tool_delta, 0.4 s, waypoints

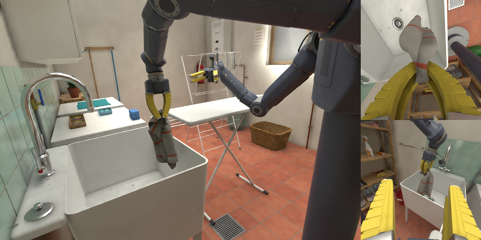R 112 100 1010, -51 16 -85, -86 0 51, 110. L -94 217 737, 4 98 -19, 94 2 34, 2. Camera 679, -2 30 95, 100 6 0

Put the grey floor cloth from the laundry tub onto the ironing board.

R521486550489503502501 L499566372511477542498
